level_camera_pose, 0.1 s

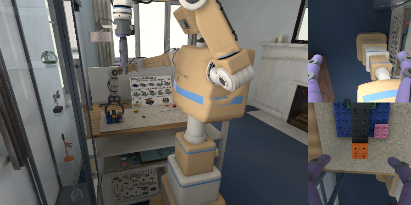R -299 537 1196, -6 100 -1, 97 6 24, 100, tips 0 -59 146, 0 58 147. L -105 95 607, -4 100 -1, -24 0 97, 126, tips 0 75 146, 0 -74 147. Base. Camera 641, 0 35 94, 100 1 0
R425634549494600499597506524100t500500500i500500500 L474524402496600499476500597126t500500500i500500500 B500500500

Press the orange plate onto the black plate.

R425634549494600499597506524086t500505500i500488500
